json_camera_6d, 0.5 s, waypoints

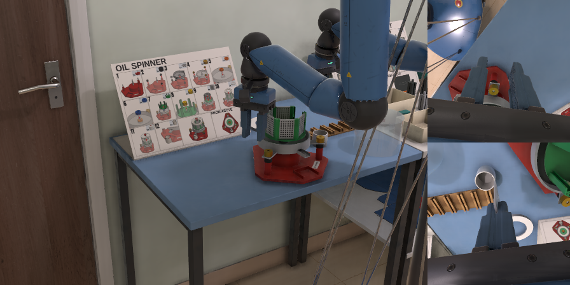R 318 -151 1671, -6 85 53, -87 22 -44, 2. L 101 -23 1408, 0 91 41, -86 -21 46, 32. Base. Camera 749, -1 -91 -42
{"right": {"position": [0.318, -0.151, 1.671], "rotation": [0.491, 0.488, -0.722, -0.869, 0.218, -0.443], "gripper": 0.002}, "left": {"position": [0.101, -0.023, 1.408], "rotation": [-0.507, 0.358, -0.784, -0.862, -0.208, 0.462], "gripper": 0.032}, "base": [0.000, 0.000, 0.000]}

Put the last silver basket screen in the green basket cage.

{"right": {"position": [0.251, -0.150, 1.596], "rotation": [0.497, 0.480, -0.722, -0.865, 0.217, -0.452], "gripper": 0.000}, "left": {"position": [0.101, -0.022, 1.408], "rotation": [-0.507, 0.359, -0.784, -0.862, -0.208, 0.462], "gripper": 0.032}, "base": [0.000, 0.000, 0.000]}
